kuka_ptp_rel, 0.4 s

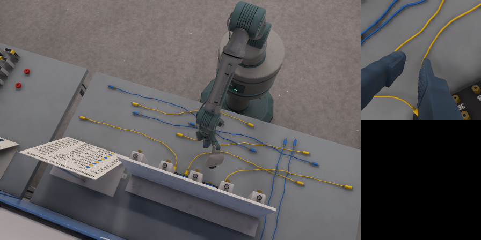R joints -11 28 103 3 44 42, 577 113 86, 8 5 -100, 53 84 8, 26. Torso joints 85. Base. Camera 946 328 1437, -27 -26 -93, -60 80 -5

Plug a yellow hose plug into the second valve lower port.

PTP_REL {A1 6.44, A2 -2.44, A3 5.13, A4 6.16, A5 -6.81, A6 3.73}
